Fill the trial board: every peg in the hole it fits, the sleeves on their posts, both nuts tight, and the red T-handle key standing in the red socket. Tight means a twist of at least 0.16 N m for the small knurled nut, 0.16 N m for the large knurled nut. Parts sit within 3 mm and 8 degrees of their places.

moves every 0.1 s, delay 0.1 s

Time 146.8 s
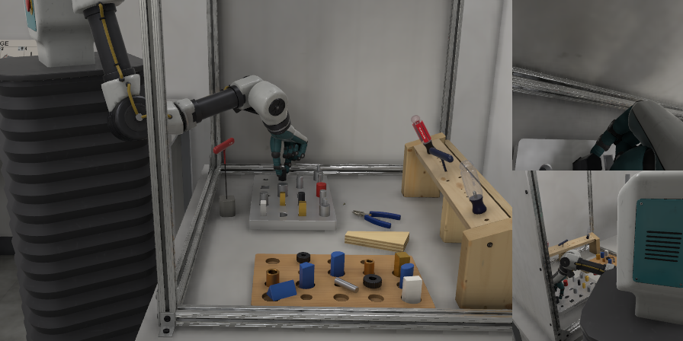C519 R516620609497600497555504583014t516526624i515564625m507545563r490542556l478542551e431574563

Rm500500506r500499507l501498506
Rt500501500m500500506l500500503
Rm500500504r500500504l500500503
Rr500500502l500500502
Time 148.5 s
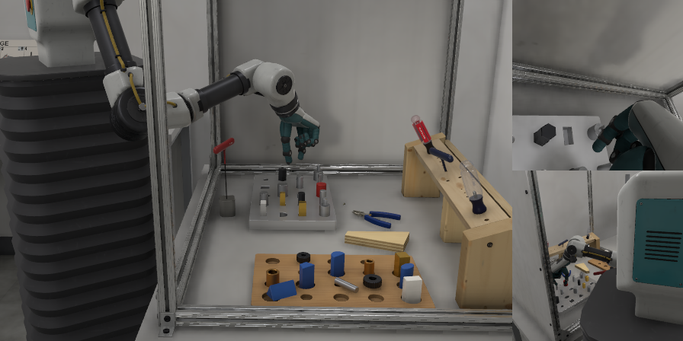C519 R524607591500600494567505574019t516523625i515570625m506544574r490540566l479539560e437566544

R520500457497511497500
R521500456497511497500
R521500455496511497500
R520500455496511497500
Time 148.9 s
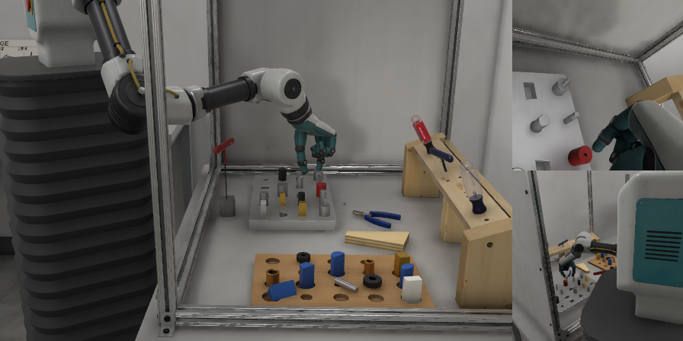C519 R533607572502599489578505562019t516523625i515570625m506544574r490540566l479539560e439557532

R520500455497511497500
R520501455497511497500
R520501455496511497500
R521501455496511497500
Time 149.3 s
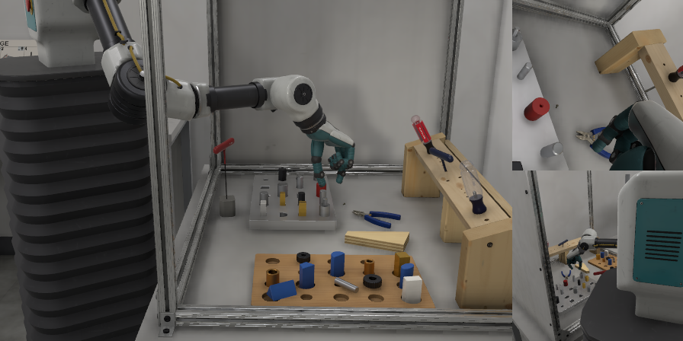C519 R541608552504599484587504549019t516523625i515570625m506544574r490540566l479539560e442551525

R521500456497511497500
R521500456497512497500
R521499457496511496500
R520499458496510497500
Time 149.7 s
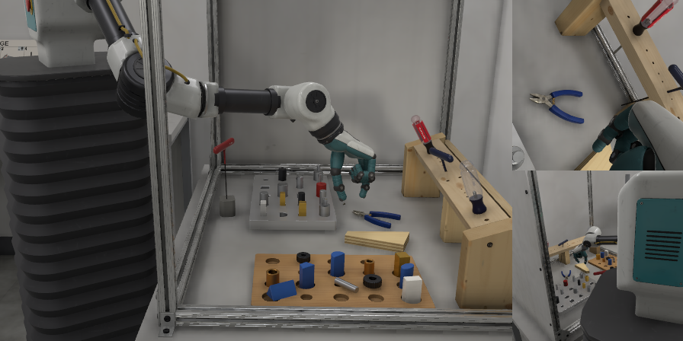C519 R550609533505598479594502534019t516523625i515570625m506544574r490540566l479539560e447548525

R517499464497509497500
R513500471497508498500
R509500479498506498500
R507500485498504499500
